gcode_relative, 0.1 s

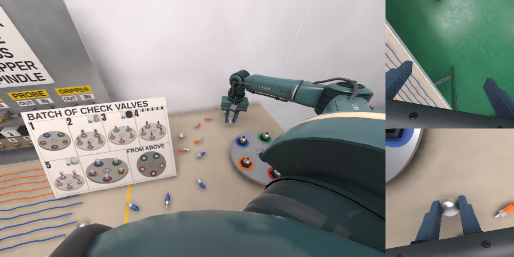R 436 -499 62, 0 -1 -100, 64 77 -1, 27. L 237 424 265, 0 0 -100, -42 91 0, 110. Base. Head -34 45. Camera 97 -46 533, 59 -40 -70, -56 -83 0

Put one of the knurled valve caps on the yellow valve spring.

T1 G91 G1 X-14.0 Y-2.6 Z11.1 A-0.1 B-0.2 C0.6 S21.8
